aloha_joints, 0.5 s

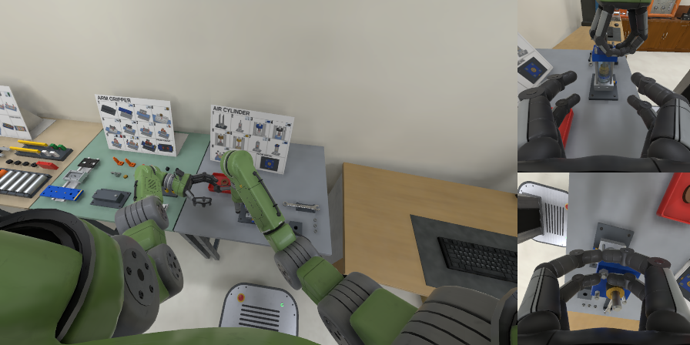R joints -42 19 17 80 113 155 141, 431 122 152, 0 0 -100, 97 25 0, 0, tips 18 -7 129, 18 5 129, -18 11 130, -18 -12 131. L joints 39 16 45 8 134 -165 41, 461 258 160, 0 -97 -26, -100 0 0, 72, tips 18 44 147, 18 -44 147, -18 -43 147, -18 44 146. Torso joints 812. Base. Camera 106 12 829, 58 8 -81, 14 -99 0
[0.673, 0.287, 0.780, 0.144, 2.340, -2.875, 0.716, 0.57, 0.018, 0.044, 0.147, 0.018, -0.044, 0.147, -0.018, -0.043, 0.147, -0.018, 0.044, 0.146, -0.741, 0.325, 0.303, 1.391, 1.980, 2.712, 2.465, 0.00, 0.018, -0.007, 0.129, 0.018, 0.005, 0.129, -0.018, 0.011, 0.130, -0.018, -0.012, 0.131, 0.812, 0.000, 0.000, 0.000]

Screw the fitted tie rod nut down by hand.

[0.673, 0.283, 0.785, 0.145, 2.340, -2.875, 0.717, 0.57, 0.018, 0.044, 0.147, 0.018, -0.044, 0.147, -0.018, -0.044, 0.147, -0.018, 0.044, 0.147, -0.740, 0.324, 0.303, 1.393, 1.985, 2.709, 2.463, 0.11, 0.018, -0.016, 0.131, 0.018, 0.015, 0.131, -0.018, 0.016, 0.130, -0.018, -0.016, 0.131, 0.812, 0.000, 0.000, 0.000]
